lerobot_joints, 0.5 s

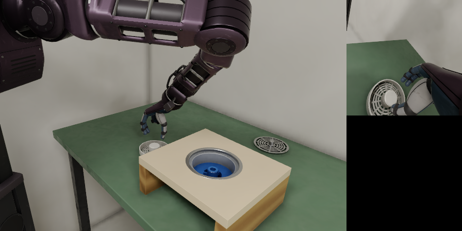R joints 6 92 -46 118 -64 32 106, 290 -284 67, 0 0 -100, 29 96 0, 46, tips 12 10 104, 20 69 105, 5 69 106, -8 33 55, -18 32 50. Torso joints 705. Base. Camera -388 -506 437, 89 22 -40, 25 -97 3
{"j1.pos": 5.6, "j2.pos": 91.8, "j3.pos": -46.5, "j4.pos": 118.2, "j5.pos": -64.3, "j6.pos": 32.1, "j7.pos": 106.0, "grip.pos": 57, "thumb_x.pos": 12.3, "thumb_y.pos": 10.0, "thumb_z.pos": 104.5, "index_x.pos": 20.0, "index_y.pos": 68.9, "index_z.pos": 105.3, "middle_x.pos": 4.8, "middle_y.pos": 69.0, "middle_z.pos": 105.6, "ring_x.pos": -8.2, "ring_y.pos": 33.3, "ring_z.pos": 55.4, "little_x.pos": -18.0, "little_y.pos": 32.4, "little_z.pos": 49.6, "t1.pos": 705.4, "forward.pos": 0.0, "left.pos": 0.0, "turn_left.pos": 0.0}

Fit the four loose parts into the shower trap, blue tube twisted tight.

{"j1.pos": 4.2, "j2.pos": 85.4, "j3.pos": -48.1, "j4.pos": 112.3, "j5.pos": -67.4, "j6.pos": 31.8, "j7.pos": 103.4, "grip.pos": 57, "thumb_x.pos": 12.2, "thumb_y.pos": 10.2, "thumb_z.pos": 104.5, "index_x.pos": 20.1, "index_y.pos": 69.4, "index_z.pos": 105.3, "middle_x.pos": 4.8, "middle_y.pos": 69.1, "middle_z.pos": 105.7, "ring_x.pos": -8.2, "ring_y.pos": 33.3, "ring_z.pos": 55.6, "little_x.pos": -17.5, "little_y.pos": 32.5, "little_z.pos": 49.2, "t1.pos": 705.4, "forward.pos": 0.0, "left.pos": 0.0, "turn_left.pos": 0.0}
